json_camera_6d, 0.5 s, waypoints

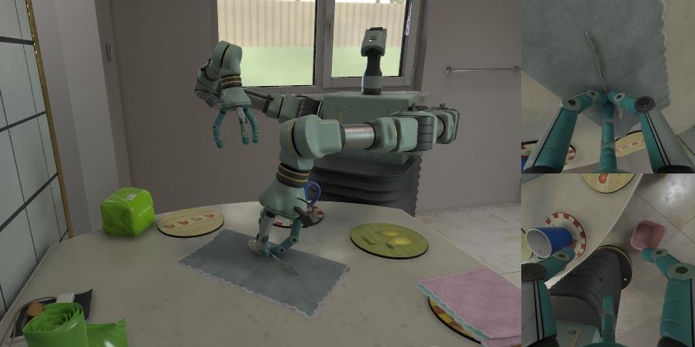R -59 -96 1048, 15 98 10, -29 -5 96, 105, tips 0 -61 147, 53 30 146, -52 30 147. L 15 154 733, -28 92 27, -53 9 -85, 3, tips 0 9 147, 7 -6 145, -9 -5 145. Camera 393, -1 -95 -30
{"right": {"position": [-0.059, -0.096, 1.048], "rotation": [-0.947, 0.168, -0.274, -0.286, -0.053, 0.957], "gripper": 0.105, "thumb": [0.000, -0.061, 0.147], "index": [0.053, 0.030, 0.146], "middle": [-0.052, 0.030, 0.147]}, "left": {"position": [0.015, 0.154, 0.733], "rotation": [0.804, 0.378, -0.459, -0.526, 0.094, -0.845], "gripper": 0.003, "thumb": [0.000, 0.009, 0.147], "index": [0.007, -0.006, 0.145], "middle": [-0.009, -0.005, 0.145]}}

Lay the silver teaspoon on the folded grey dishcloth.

{"right": {"position": [-0.059, -0.096, 1.048], "rotation": [-0.947, 0.168, -0.274, -0.286, -0.054, 0.957], "gripper": 0.105, "thumb": [0.000, -0.061, 0.147], "index": [0.053, 0.030, 0.146], "middle": [-0.053, 0.031, 0.147]}, "left": {"position": [0.015, 0.154, 0.733], "rotation": [0.804, 0.378, -0.459, -0.526, 0.094, -0.845], "gripper": 0.024, "thumb": [0.000, 0.020, 0.147], "index": [0.017, -0.010, 0.146], "middle": [-0.018, -0.010, 0.146]}}
